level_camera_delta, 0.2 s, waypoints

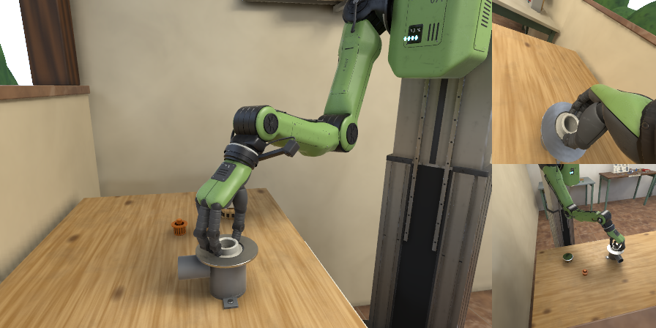R -37 263 492, 0 100 0, -64 0 -77, 37, tips 16 20 125, 24 72 126, 7 71 126, -10 42 57. Base. Camera 357, 0 24 97, 100 0 0

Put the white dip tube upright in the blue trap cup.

R500496501500500500506t500496500i500504500m500504500r500500500 B500500500
